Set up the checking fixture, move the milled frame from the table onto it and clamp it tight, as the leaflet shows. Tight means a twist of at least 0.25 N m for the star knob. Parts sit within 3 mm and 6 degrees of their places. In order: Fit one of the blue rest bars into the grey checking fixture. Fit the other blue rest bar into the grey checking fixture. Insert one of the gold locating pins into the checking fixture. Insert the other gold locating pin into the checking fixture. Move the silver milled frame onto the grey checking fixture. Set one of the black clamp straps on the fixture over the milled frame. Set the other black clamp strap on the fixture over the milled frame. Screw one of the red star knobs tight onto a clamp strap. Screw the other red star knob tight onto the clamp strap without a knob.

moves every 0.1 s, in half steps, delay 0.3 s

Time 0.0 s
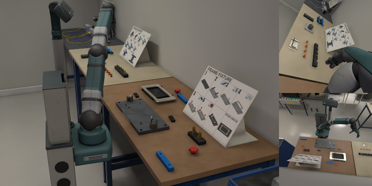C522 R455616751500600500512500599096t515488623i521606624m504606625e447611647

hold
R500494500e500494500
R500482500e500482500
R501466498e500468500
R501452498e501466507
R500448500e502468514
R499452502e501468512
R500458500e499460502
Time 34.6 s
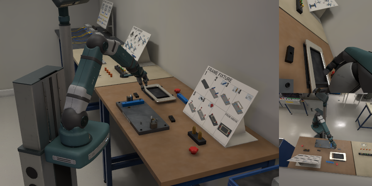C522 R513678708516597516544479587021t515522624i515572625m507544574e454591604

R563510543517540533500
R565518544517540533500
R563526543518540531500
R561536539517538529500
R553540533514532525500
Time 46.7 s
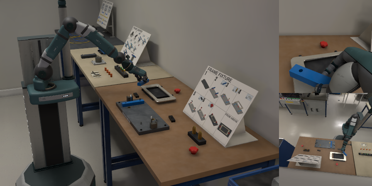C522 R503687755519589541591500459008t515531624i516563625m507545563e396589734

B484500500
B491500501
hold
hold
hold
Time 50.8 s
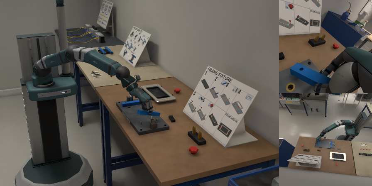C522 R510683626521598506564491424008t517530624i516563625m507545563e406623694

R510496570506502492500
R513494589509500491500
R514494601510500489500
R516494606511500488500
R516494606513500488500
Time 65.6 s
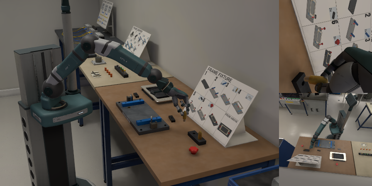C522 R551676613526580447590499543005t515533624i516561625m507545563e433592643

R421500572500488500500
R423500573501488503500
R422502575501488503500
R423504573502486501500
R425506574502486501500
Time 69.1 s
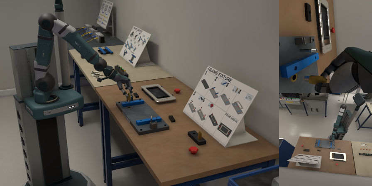C522 R484681676538581455576500565005t516533624i516560625m507545563e380575676

R499530497501502498500
R498528499
R498522499
R500520500
R500518500
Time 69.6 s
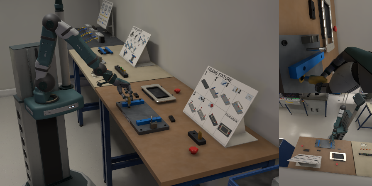C522 R484688676539581456577498564005t516533624i516560625m507545563e385577676

R499516502
R499510502
R500508500
hold
hold
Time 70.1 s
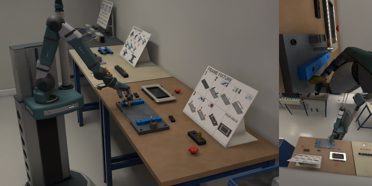C522 R484692676539581456577498564005t516533624i516560625m507545563e390578676

Rt502513496i502487496
Rt501504499i501495499
Rt500499500i500501500
Rt500497500i500503500
Rt500495500i500505500
Rt500491500i499508500m500498503
Rt500493500m500497505
Rt500496500m500499509
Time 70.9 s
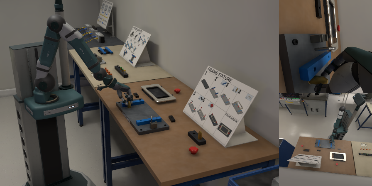C522 R484692676539581456577498564011t515529624i516565626m507545563e390578676

Rm500500506
Rm499501506
Rm500500502
R500494500m500500502
R500486500m500501501
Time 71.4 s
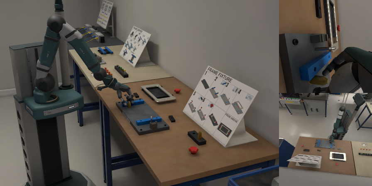C522 R484692676539581456577498564019t515523624i515571626m506543573e390578676

R502476496
R509468491500502500500
R524466479500506500500
R539472463500508500500
R557482448500512500500
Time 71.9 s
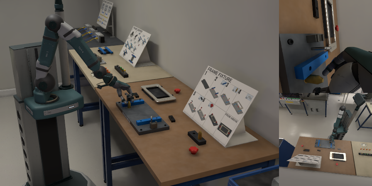C522 R485687675538581455578498563019t515523624i515571626m506544574e386577676

R570492437499514502500
R576496429499514502500
R580498426498514499500
R581498424498512499500
R578498425498512499500
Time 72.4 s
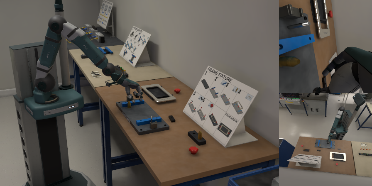C522 R503683659532581451585499553019t515523624i515571626m506544574e395580673

R578498425498512499500
R580498426498510499500
R581498424498510499500
R580498426498510499500
R580498426498508499500
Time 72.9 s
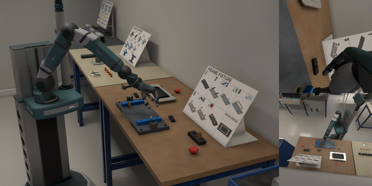C522 R524683639526581448590500544019t515523624i515571626m506544574e412589667

R579498428498508499500
R571498435498506499500
R559498445498506499500
R542498461
R525500477499502497500
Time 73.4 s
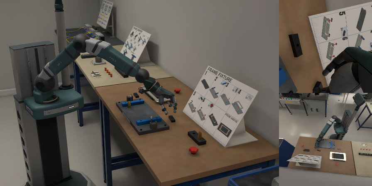C522 R543682622522581446592501538019t515523624i515571626m506544574e428603658

R510498489
hold
R500500500500500500500
hold
hold
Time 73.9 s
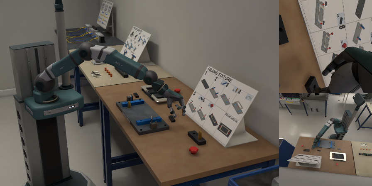C522 R549682616521581445593500536019t515523624i515571626m506544574e432610656

B501500500
B509500500
B523500500
B537500500
B548500500
B554500500
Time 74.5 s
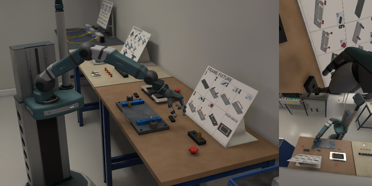C522 R552682613521581445593500536019t515523624i515571626m506544574e435610652

B554500500
B548500500
B537500500
B522500500
hold
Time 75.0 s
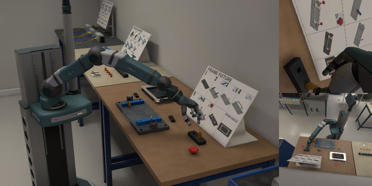C522 R568683590521581445593500536019t515523624i515571626m506544574e450610630

hold
hold
hold
R501508498
R501514498
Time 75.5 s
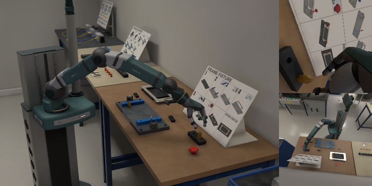C522 R571682586521581445593500536019t515523624i515571626m506544574e453610625

R502526496
R501534494
R500534496
R500530500
R500520500
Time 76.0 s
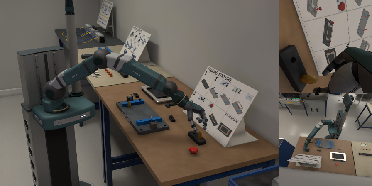C522 R571687585521581445593500536019t515523624i515571626m506544574e455612625

R500512500
hold
hold
hold
Rt500504500i500494500
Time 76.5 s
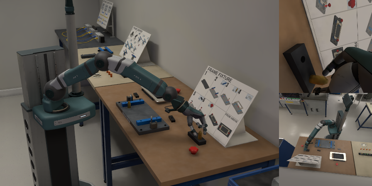C522 R571692585521581445593500536019t515523624i515571626m506544574e456614624

hold
Rt500504500i500494499
Rt500504500i501493499
Ri501495500
Rt500503500
Rt500504500i500502500
Ri499502500
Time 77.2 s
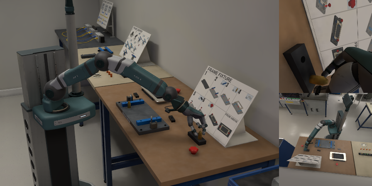C522 R571692585521581445593500536009t515529624i516562625m506544574e456614624

Rt500499500i500498500
Rt500505498i501491498m500500499
Rt501509497i502488496m500500497
Rt501507498i501492497
R500496500t501507498m500500497
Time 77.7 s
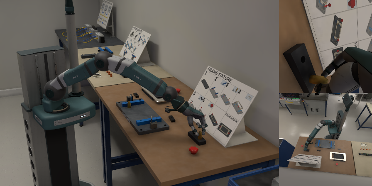C522 R571692585521581445593500536007t515531624i516562626m506544574e456614624

R500490500i501493498m500500497
R497478501t500508498i501492498m500500497
R497466501m500500497
R495460506t500509498i501491498m500500497
R487458516t501511497i502490497m500500497
